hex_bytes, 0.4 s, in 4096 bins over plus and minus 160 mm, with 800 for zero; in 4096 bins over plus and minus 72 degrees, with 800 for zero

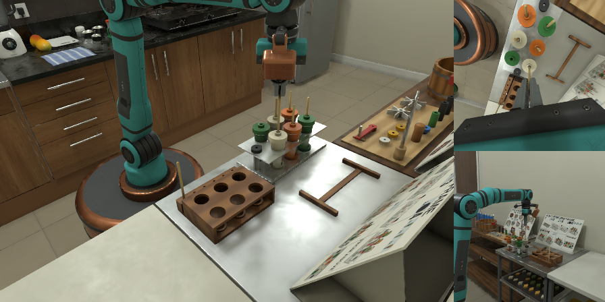R 113 327 733, 0 100 0, 98 0 -20, 5. Camera 570, -3 56 83, 100 5 0

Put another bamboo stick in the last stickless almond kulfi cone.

7FB7FBA60800800800FFF
